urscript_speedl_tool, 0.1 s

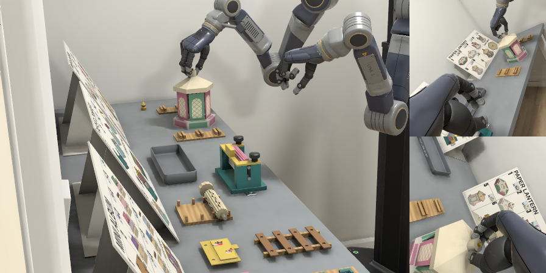R -55 459 2117, -22 97 13, -71 -7 -70, 15, tips 15 33 124, 24 65 125, 6 61 125, -10 42 56, -22 42 51. L 209 420 1721, -29 94 18, 81 34 -48, 16, tips 15 -31 125, 23 -63 126, 7 -62 125, -10 -40 66, -21 -39 59. Base. Camera 630, -1 30 95, 100 4 0

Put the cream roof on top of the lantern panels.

speedl(in_tool([0.010, -0.008, 0.021, 0.00, 0.00, 0.00]), a=5) # right
rq_move(253) # right
set_thumb([0.000, 0.000, 0.000]) # right
set_index([0.000, 0.000, 0.000]) # right
set_middle([0.000, 0.000, 0.000]) # right
set_ring([0.000, 0.000, 0.000]) # right
set_little([0.000, 0.000, 0.000]) # right
speedl(in_tool([0.000, 0.000, 0.000, 0.00, 0.00, 0.00]), a=5) # left
rq_move(211) # left
set_thumb([0.000, 0.000, 0.000]) # left
set_index([0.000, 0.000, 0.000]) # left
set_middle([0.000, 0.000, 0.000]) # left
set_ring([0.000, 0.000, 0.000]) # left
set_little([0.000, 0.000, 0.000]) # left
set_base([0.000, 0.000, 0.00])
